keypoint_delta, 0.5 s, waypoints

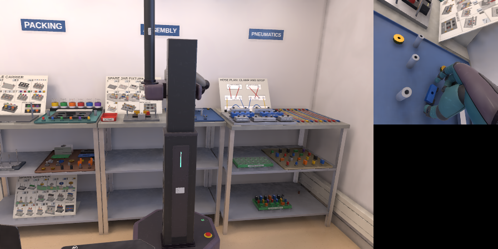R 26 449 2111, 0 100 -1, -99 0 15, 36, tips 15 11 125, 15 82 126, 7 43 74, -10 40 66, -22 39 60. Base. Camera 472, 1 25 97, 100 -3 0

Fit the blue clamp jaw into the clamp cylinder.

R500503500492500501508500499t500505500i500495500m500500500r500500500l501500500 B500500500
